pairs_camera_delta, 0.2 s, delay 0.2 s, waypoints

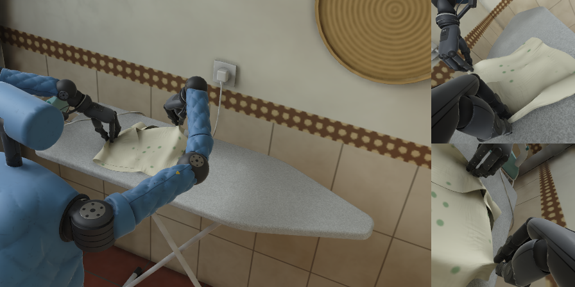R -126 -76 1828, 15 63 76, -83 -34 45, 0, tips 15 42 122, 24 55 126, 6 49 123, -13 48 121. L -366 -20 1810, 10 78 62, -99 7 7, 0, tips 15 -39 125, 24 -53 126, 6 -55 126, -13 -48 121. Camera 1930, 7 -82 -56

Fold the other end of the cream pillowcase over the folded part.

R: position x=+0 y=+0 z=+0 rotation rx=+0.1 ry=+0.0 rz=+0.0 thumb thumb_x=+5 thumb_y=+23 thumb_z=-11 index index_x=-2 index_y=-21 index_z=-9 middle middle_x=+0 middle_y=-5 middle_z=-2 ring ring_x=+0 ring_y=+2 ring_z=+0 | L: position x=-8 y=+0 z=+0 rotation rx=-0.3 ry=-0.4 rz=-0.4 grip=+1 thumb thumb_x=+1 thumb_y=+1 thumb_z=-1 index index_x=+0 index_y=-2 index_z=-1 middle middle_x=+0 middle_y=-1 middle_z=-1 ring ring_x=-1 ring_y=-8 ring_z=+0
